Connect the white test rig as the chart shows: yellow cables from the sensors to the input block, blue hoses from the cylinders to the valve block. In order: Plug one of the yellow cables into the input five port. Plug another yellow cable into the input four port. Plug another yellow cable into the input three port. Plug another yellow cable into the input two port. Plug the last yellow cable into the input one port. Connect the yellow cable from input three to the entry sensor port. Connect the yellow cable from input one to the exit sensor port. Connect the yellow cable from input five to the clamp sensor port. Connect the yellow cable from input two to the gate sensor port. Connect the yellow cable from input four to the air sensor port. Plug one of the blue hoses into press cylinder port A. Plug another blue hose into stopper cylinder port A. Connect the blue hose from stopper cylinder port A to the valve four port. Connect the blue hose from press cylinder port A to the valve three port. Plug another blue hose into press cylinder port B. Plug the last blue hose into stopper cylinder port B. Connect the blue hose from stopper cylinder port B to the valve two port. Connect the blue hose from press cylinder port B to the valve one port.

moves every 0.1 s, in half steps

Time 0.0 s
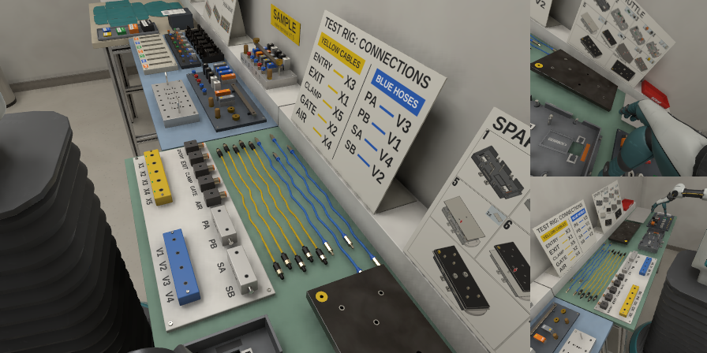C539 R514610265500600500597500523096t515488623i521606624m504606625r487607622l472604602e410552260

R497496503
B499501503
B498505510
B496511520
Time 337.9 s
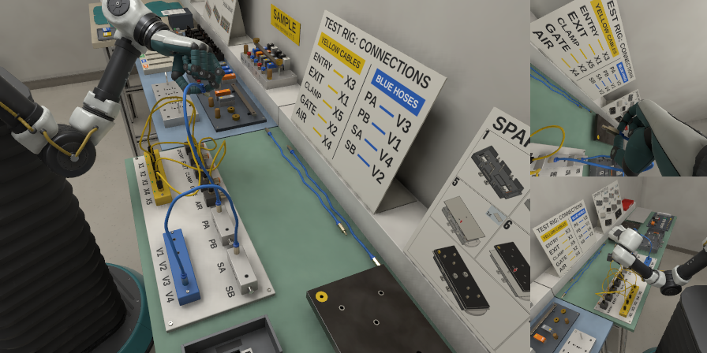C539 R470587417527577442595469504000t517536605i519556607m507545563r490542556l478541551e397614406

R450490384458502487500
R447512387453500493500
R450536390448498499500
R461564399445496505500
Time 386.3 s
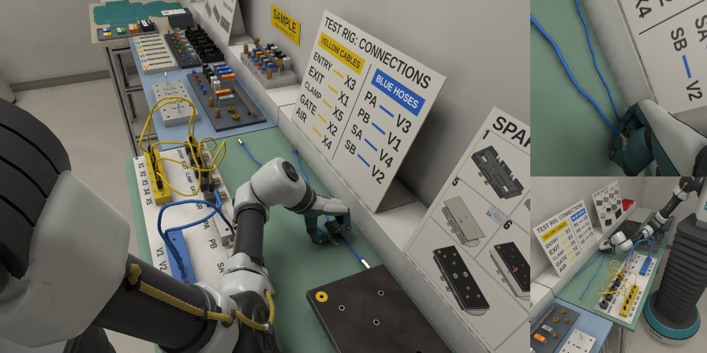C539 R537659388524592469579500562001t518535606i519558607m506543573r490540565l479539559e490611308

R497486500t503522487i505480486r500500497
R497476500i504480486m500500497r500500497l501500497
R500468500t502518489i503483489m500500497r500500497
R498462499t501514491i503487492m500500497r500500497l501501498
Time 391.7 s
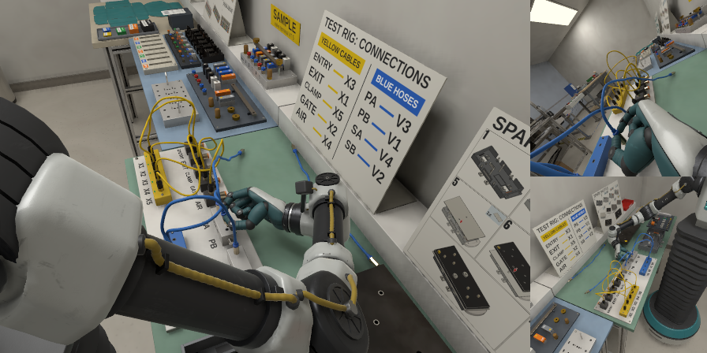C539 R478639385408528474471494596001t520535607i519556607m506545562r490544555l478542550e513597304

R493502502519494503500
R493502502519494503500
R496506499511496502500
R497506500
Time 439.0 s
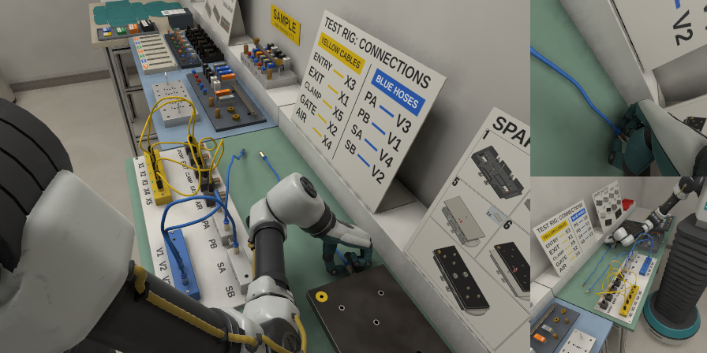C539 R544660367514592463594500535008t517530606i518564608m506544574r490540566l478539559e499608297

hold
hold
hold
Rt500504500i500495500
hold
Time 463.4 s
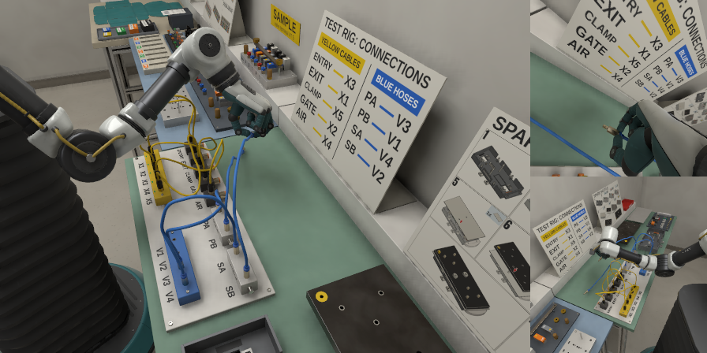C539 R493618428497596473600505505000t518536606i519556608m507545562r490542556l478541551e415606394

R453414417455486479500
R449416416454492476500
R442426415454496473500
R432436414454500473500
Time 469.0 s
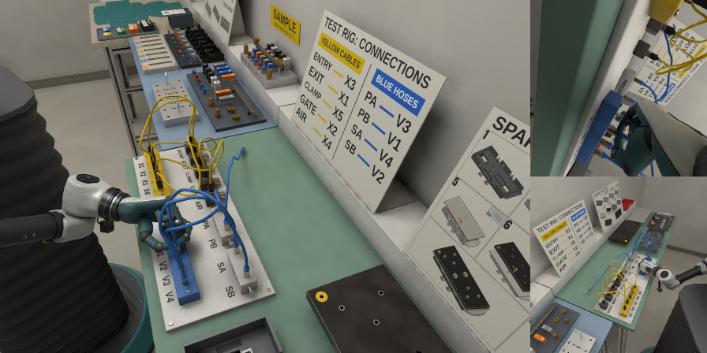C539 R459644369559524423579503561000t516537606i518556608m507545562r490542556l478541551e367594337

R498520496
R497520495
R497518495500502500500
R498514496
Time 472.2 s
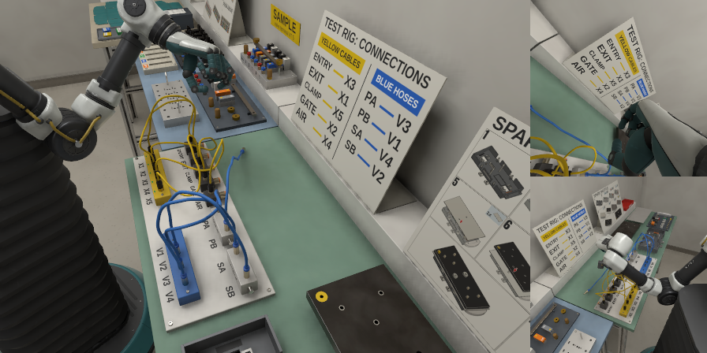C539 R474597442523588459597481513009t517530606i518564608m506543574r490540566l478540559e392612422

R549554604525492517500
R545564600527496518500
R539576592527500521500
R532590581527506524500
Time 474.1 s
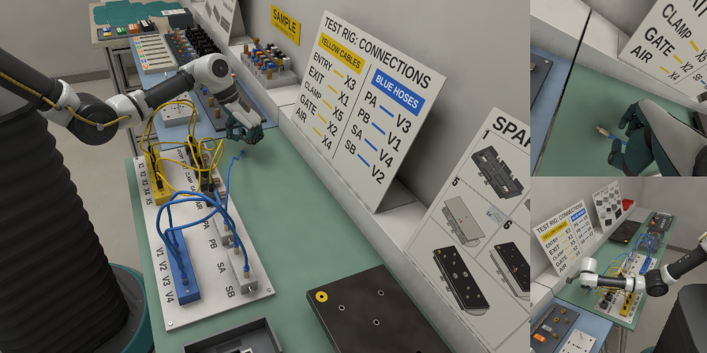C539 R484649466479597491597520489009t517530606i518564608m506543574r490540566l478540559e405605427

hold
hold
R496496499
hold
hold
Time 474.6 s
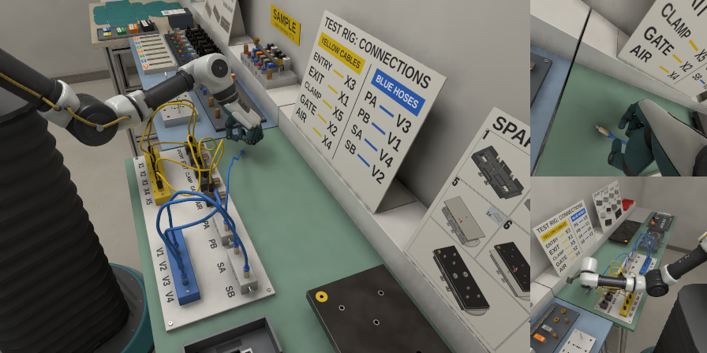C539 R484649466479597491597520489009t517530606i518564608m506543574r490540566l478540559e405605427

R496510502494506500500
R495522503487510502500
R495530503489508501500
R496530502
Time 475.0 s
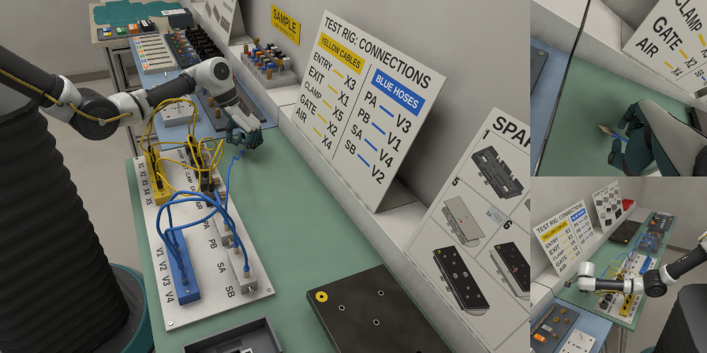C539 R484654466478597486597520483009t517530606i518564608m506543574r490540566l478540559e405604430

R497526500
R498518499
R498508499
R497502500
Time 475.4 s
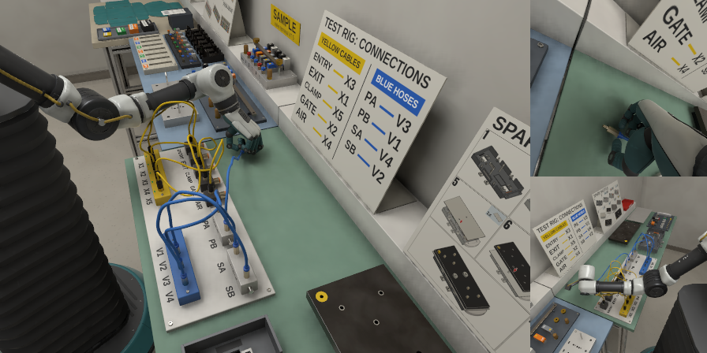C539 R484657466478597486597520483009t517530606i518564608m506543574r490540566l478540559e405604430

R497500500
R497498500
hold
hold
Rt500505500i500495500
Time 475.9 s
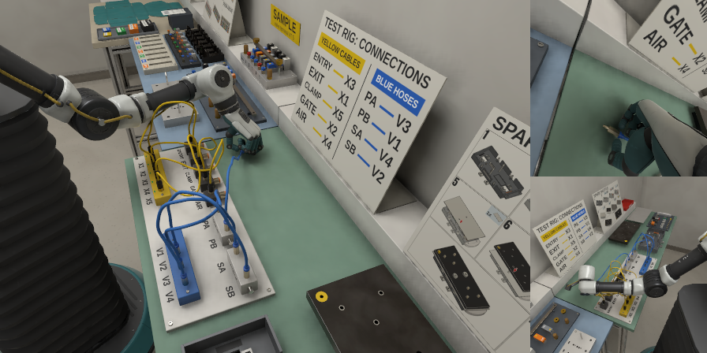C539 R484658466478597486597520483008t517530606i518564608m506543574r490540566l478540559e405604430

hold
Ri500495500
Ri501494500
Rt500501500i501494500
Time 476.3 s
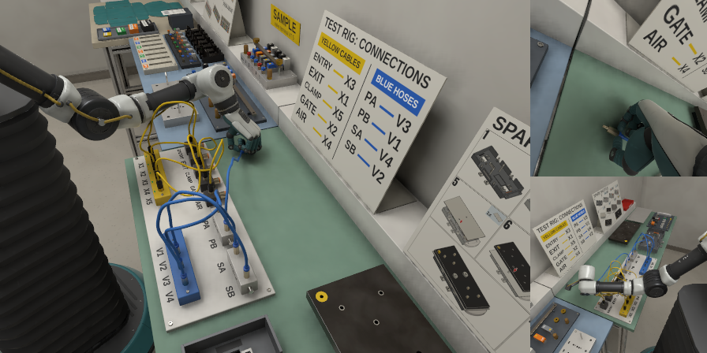C539 R484658466478597486597520483001t517534607i518558609m506543574r490540566l478540559e405604430

Rt500497499i500499499
Rt501507495i501493494m500500498r500500499l501500499
Rt502516490i503486489m500500497r500500497l501500498
Rt503521487i504482487m500500497l501500497
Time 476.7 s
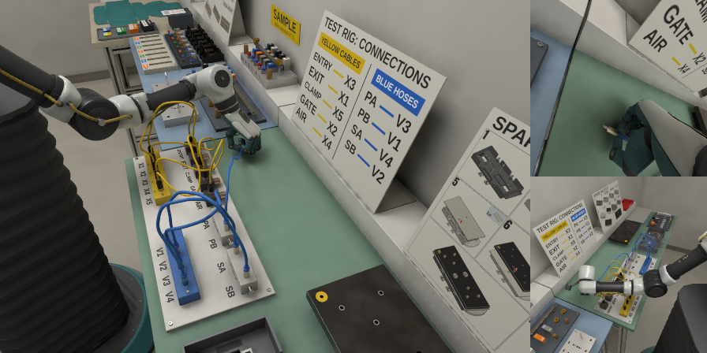C539 R484658466478597486597520483000t518535605i519556607m506543572r490540564l479540558e405604430

Rt502520488m500500497r500500497
R497494500t502520488i504480487m500500497r500500497l500500498
R497488500m500500497l500500498
R497478500i504480486m500500497r500500497l500501498
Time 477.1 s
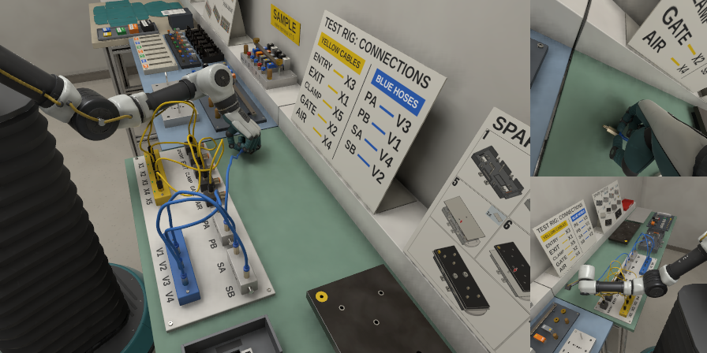C539 R484657466478597486597520483000t518536606i519556608m506543568r491540561l479540555e405604430

R497470500
R497464500t502521486m500500497r500501497l500501498
R497464500
R497468500m500500497l500501498
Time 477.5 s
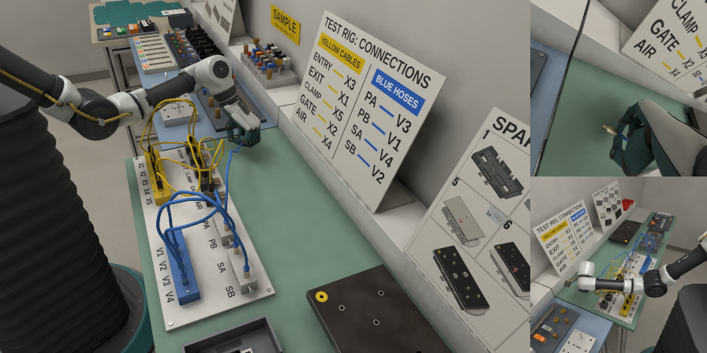C539 R484651466478597486597520483000t518536606i519556608m506543565r491541558l479541553e405604430

R498476499i504480485m500501498r499501498l500501498
R498484499
hold
hold
hold
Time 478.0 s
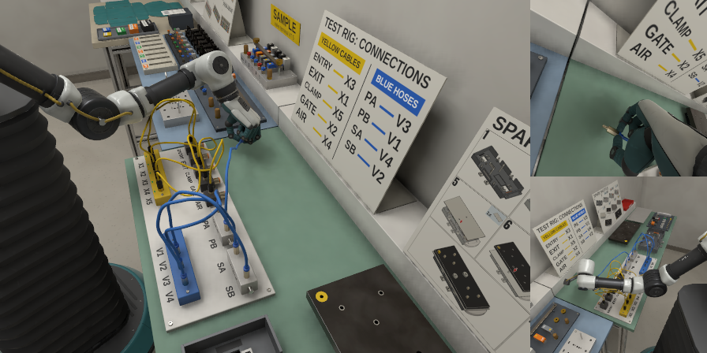C539 R484649466478597486597520483000t518536606i519556608m506544563r490542556l478542551e405604430

R493466502492490493500
R487434502485482490500
R484402497478476483500
R481388489475474480500
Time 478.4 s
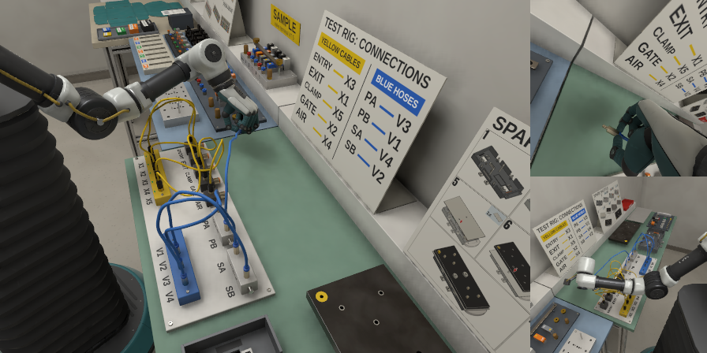C539 R483639466486596477599512491000t518536606i519556608m506544563r490542556l478542551e402604431

R480380477474474478500
R478378467474478478500
R480384450474482475500
R482390436473486473500
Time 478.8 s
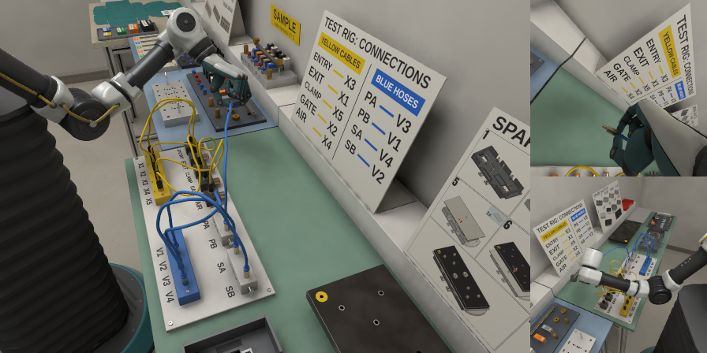C539 R480616459506592460600496506000t518536606i519556608m506544563r490542556l478542551e397606432

R481402422473490471500
R480408413473492471500
R477420405471496469500
R471426400470498471500
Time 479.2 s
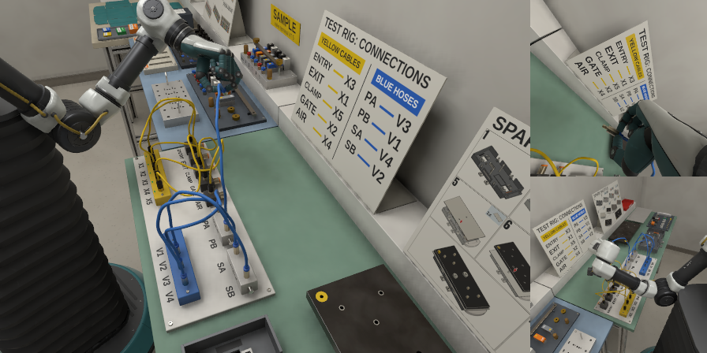C539 R478598442525580446597479514000t518536606i519556608m506544563r490542556l478542551e393611426

R463438396467500471500
R455446394466502473500
R443460395464502474500
R435472395463504478500
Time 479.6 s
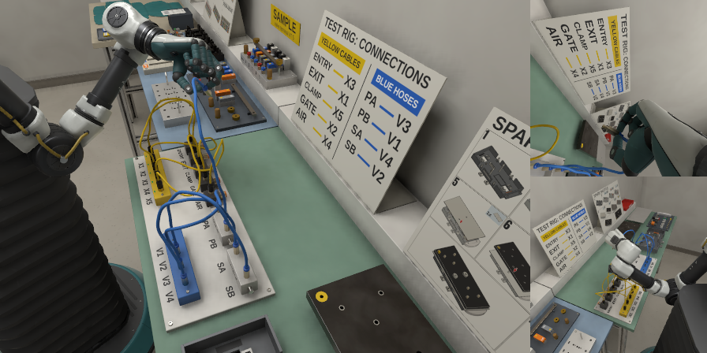C539 R470587421539560430591465520000t518536606i519556608m506544563r490542556l478542551e386617411

R425492400461504484500
R420508403460502489500
R419528410460500497500
R419544416462498504500
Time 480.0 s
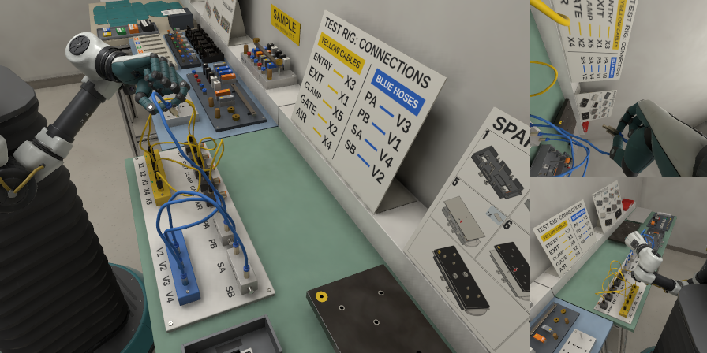C539 R456587401542537417589464529000t518536606i519556608m506544563r490542556l478542551e369620387

R424566423462496510500
R434582429464490514500
R453598438466482518500
R475608446472474520500
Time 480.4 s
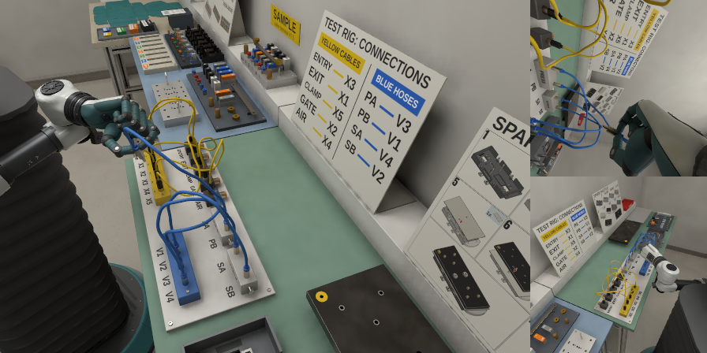C539 R443601387546520414588479542000t518536606i519556608m506544563r490542556l478542551e350609360

R506616460477466520500
R533614471483460520500
R551598481488460516500
R556582485492466515500
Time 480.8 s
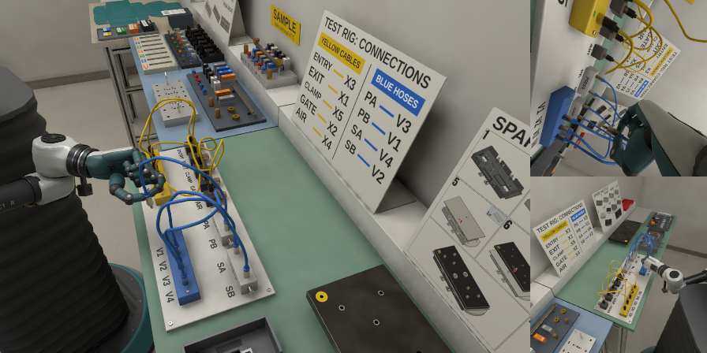C539 R448623380564516425576496564000t518536606i519556608m506544563r490542556l478542551e356595338

R545568491496476510500
R527556497498486506500
R510540501
R502528501
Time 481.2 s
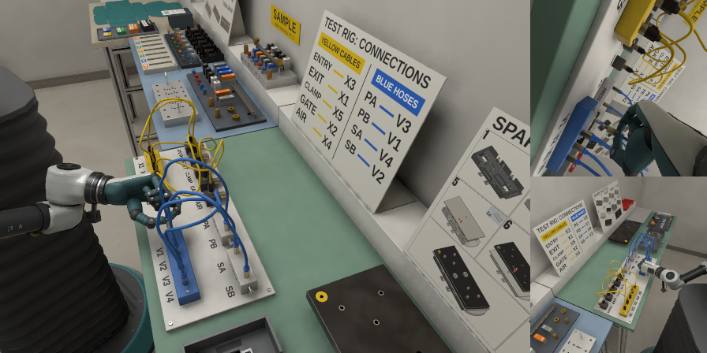C539 R455635379572517432569501573000t518536606i519556608m506544563r490542556l478542551e363592335

R500514503
hold
hold
hold
hold
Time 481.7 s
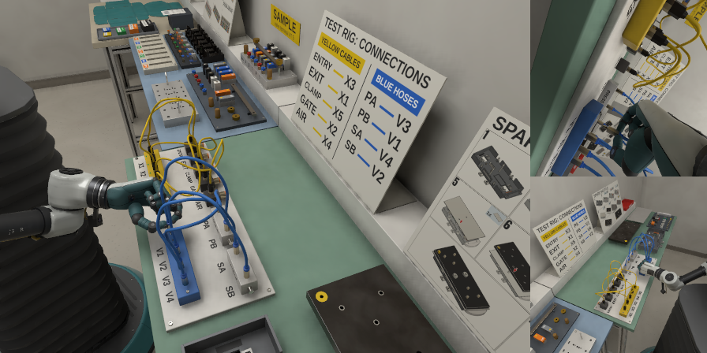C539 R455637379572518432568501573000t518536606i519556608m506544563r490542556l478542551e363593336

hold
hold
R502498504
hold
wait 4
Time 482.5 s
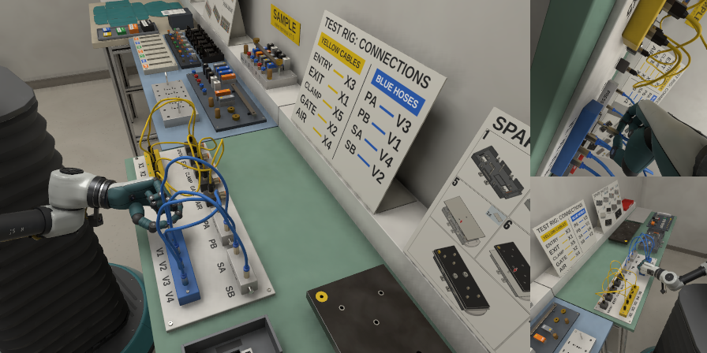C539 R455637379572518432568501573000t518536606i519556608m506544563r490542556l478542551e363593336

Rt503520487i505480484m500501499r500501500
hold
hold
R500508503499500504500
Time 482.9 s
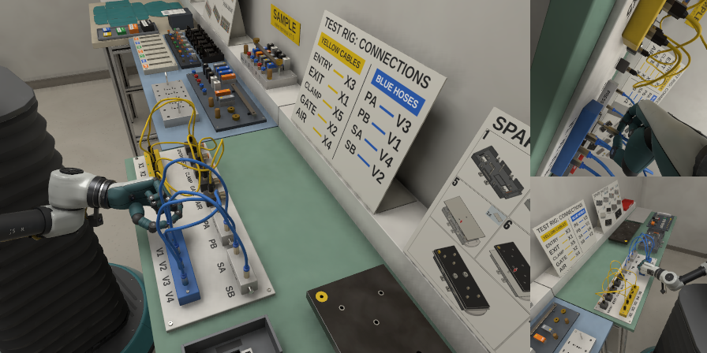C539 R455637379572518432568501573000t518536606i519556608m506545562r490542556l478542551e363593336

R500518503499500507500
R500518503
R502512504
R502508504
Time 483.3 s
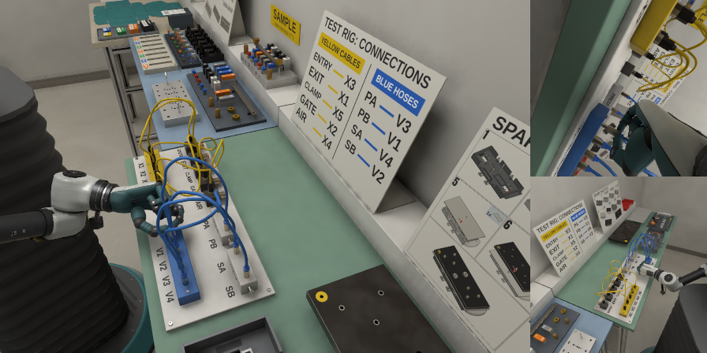C539 R455641379571520432568504573000t518536606i519556608m506545562r490543556l478542551e362594337

R500506503
R499504502
R500504503
R500504503
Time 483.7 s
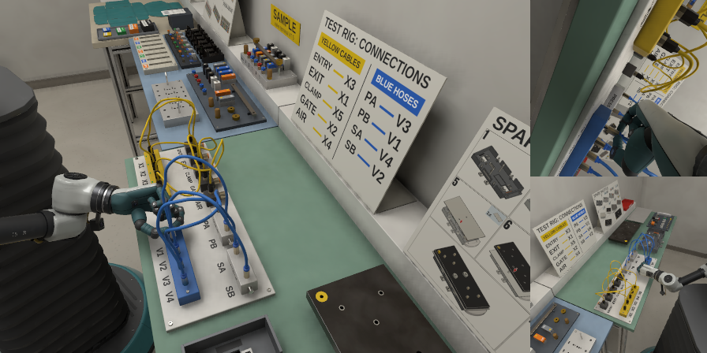C539 R455642379571519432568504573000t518536606i519556608m506545562r490543556l478542551e362595338

R500504503
hold
hold
hold
R500504500t503522486i505478483
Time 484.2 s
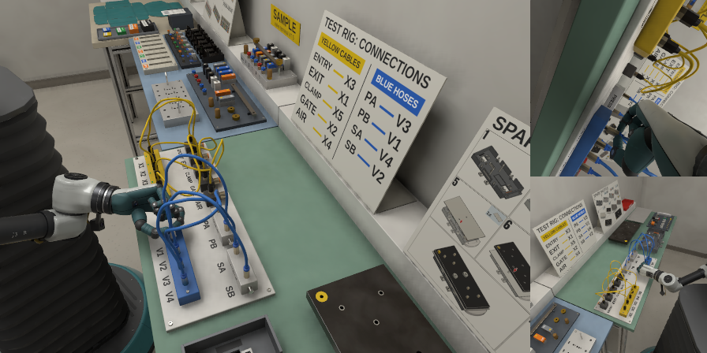C539 R455642379571520432568504573000t518536606i519556608m506545562r490543556l478542551e362595338

R498506499500500500500t503523484i506478481
R498510499i506477481
R498512499501500498500
R500512497
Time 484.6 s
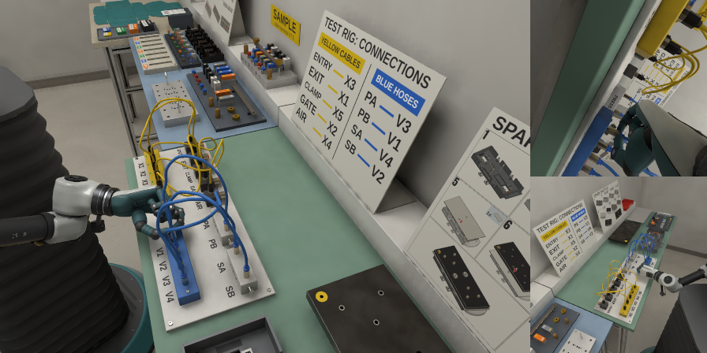C539 R455643379572519433568502573000t516536606i519556608m506545562r490543556l478542551e362596338

R498516496503500500500
R498518496
R500520494501500498500
R500520494
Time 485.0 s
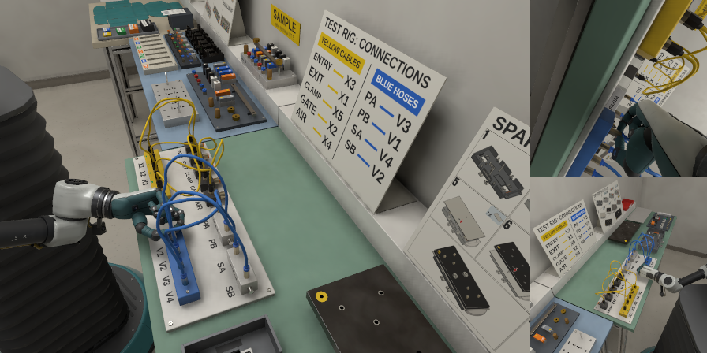C539 R455645379572519434568500574000t514537605i518556608m506545562r490543556l478542551e362596338

R498522493
hold
hold
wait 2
R498508499t504512493i503487492
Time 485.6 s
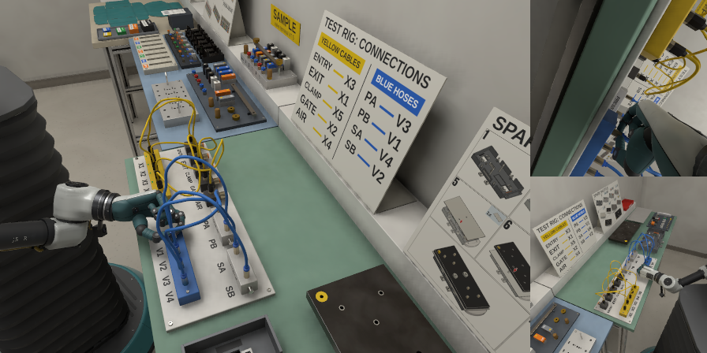C539 R455646379572519434568499574000t514537605i518556608m506545562r490543556l478542551e362596339

R499502502t501500500i500499500
R500498503t500498500i500502500
R502494504t500496500i500504500
R499490507t501493501i499508499m500499503r500499502l500499501
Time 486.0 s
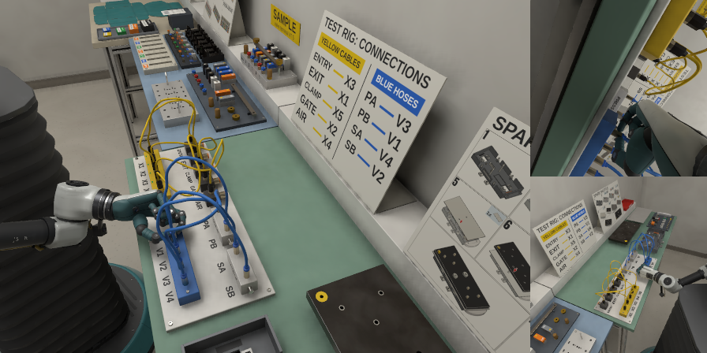C539 R455646379572520433568500573004t514533605i518560608m506545562r490542556l478542551e362596339

R495488512t502492502m500499506r500497503l501497503
R479482524t503497501i499503500r500498506l500499504
R467476532496500499500t502501500m500500506r500499504l500499503
R467490519480500496500i500499500m500500506r500500503l500501504
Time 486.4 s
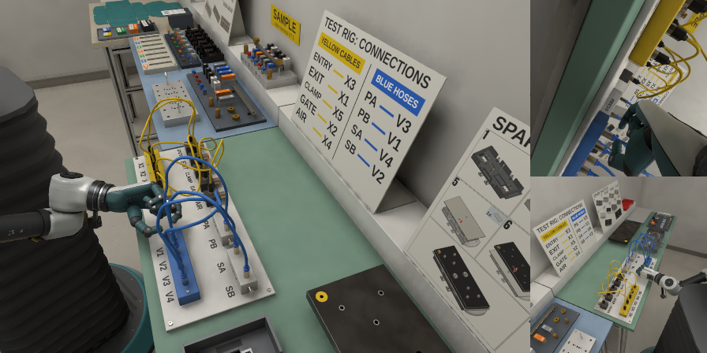C539 R451642383572518433568501573010t517529607i517565608m506544570r490540562l478540555e358597341

R479506500461500493500t501501500m500499505r500500502l501499504
R490510494447496488500m500500502r500500502l501499504
R494500498447494485500m500500501r500500502
R493492496477496496500r500500502
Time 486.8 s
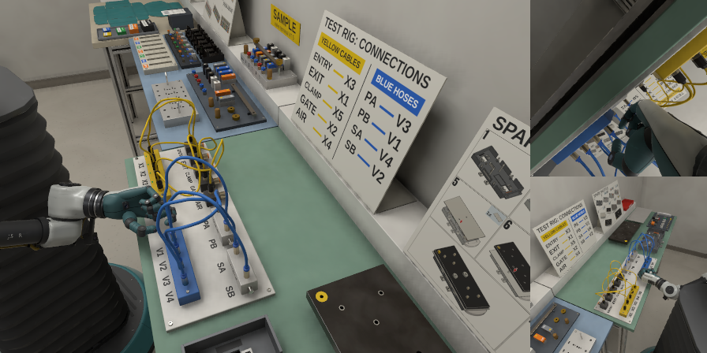C539 R449643382574491433567519571009t517530607i517564608m506544573r490540564l479539559e355600345

R491486492512502508500m500500501r500500502
R497478500535504512500
R505472515542504510500
R510472525540504506500
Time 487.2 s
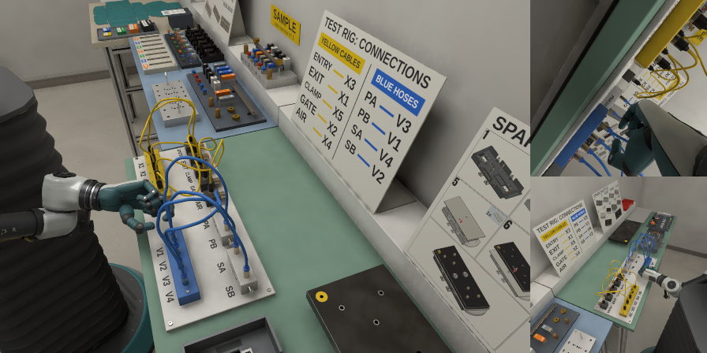C539 R449640382572510432568508573009t517530607i517564608m506543574r490540566l479539560e354597341

R507478525533502505500
R505486518520500502500
hold
hold
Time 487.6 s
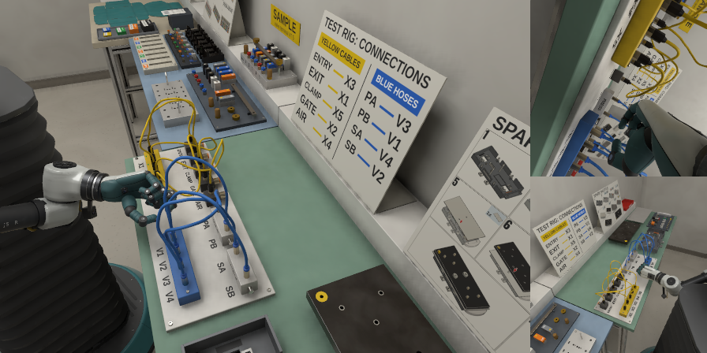C539 R450638385572520433568500573009t517530607i517564608m506543574r490540566l479539560e355597341

hold
B497501500
B488506500
B475512500
B462518500
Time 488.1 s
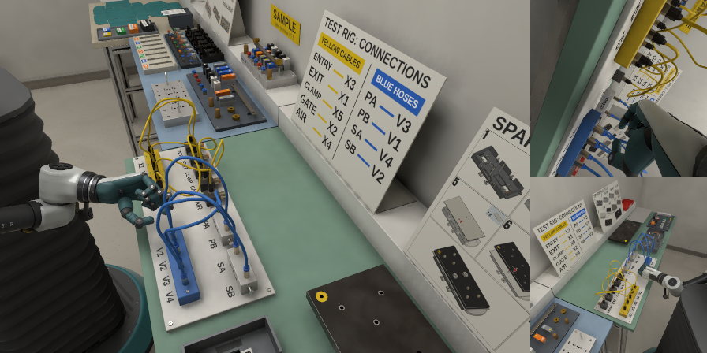C539 R446639383572520433568501573009t517530607i517564608m506543574r490540566l479539560e350597339

R484492497 B453521500
B448524500
B448524500
B451522501
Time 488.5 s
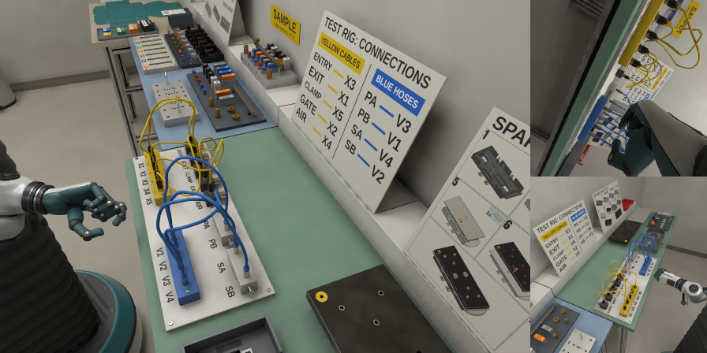C539 R423638374572519433568500573009t517530607i517564608m506543574r490540566l479539560e328597330

B459518501
B469514500
B483508500
hold
